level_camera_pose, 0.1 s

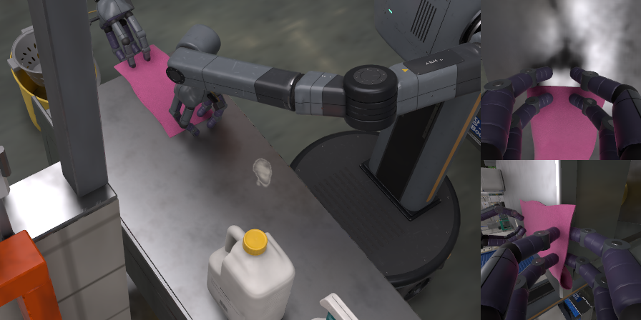R -160 1605 1421, 49 53 -69, -31 85 43, 5, tips 22 -9 177, 22 15 176, -22 11 176, -22 -13 176. L 7 1593 1215, 2 100 -3, -81 0 -58, 24, tips 22 22 176, 22 -21 176, -22 -21 176, -22 23 176. Camera 2453, 6 82 57, 100 -7 0
R460901605549553431469585543005t500500500i500500500m500500500r500500500 L502898554502600497419500442024t500500500i500500500m500500500r500500500

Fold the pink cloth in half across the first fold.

R460901605549553431469585543000t500507499i500494499m500494499r500506499 L502899554502600497419500442024t500499500i500499500m500498500r500502501
